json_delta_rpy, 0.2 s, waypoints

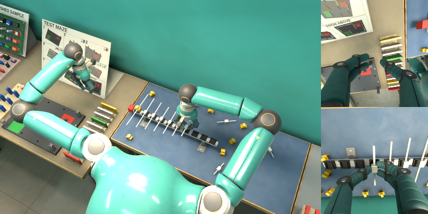R 407 10 103, -1 1 -100, -1 100 1, 8, tips 0 -14 146, 12 12 146, -12 12 146. L 362 486 169, 0 1 -100, -28 -96 -1, 24, tips 0 21 145, 12 -20 146, -12 -20 147. Base. Camera -244 -263 1262, 49 30 -82, 45 -89 -5

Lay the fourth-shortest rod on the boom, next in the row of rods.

{"right": {"position": {"x": 0.0, "y": 0.0, "z": -10.0}, "grip": 0.00, "thumb": {"thumb_x": 0.0, "thumb_y": 9.1, "thumb_z": -3.4}, "index": {"index_x": 0.0, "index_y": -6.8, "index_z": -2.4}, "middle": {"middle_x": 0.0, "middle_y": -6.8, "middle_z": -2.4}}, "left": {"position": {"x": 0.1, "y": 0.0, "z": 0.0}, "thumb": {"thumb_x": 0.0, "thumb_y": -0.6, "thumb_z": -0.1}, "index": {"index_x": 0.0, "index_y": -0.1, "index_z": 0.0}, "middle": {"middle_x": 0.0, "middle_y": -0.1, "middle_z": 0.0}}, "base": {"forward": -0.2, "left": -0.2, "turn_left": 0.0}}
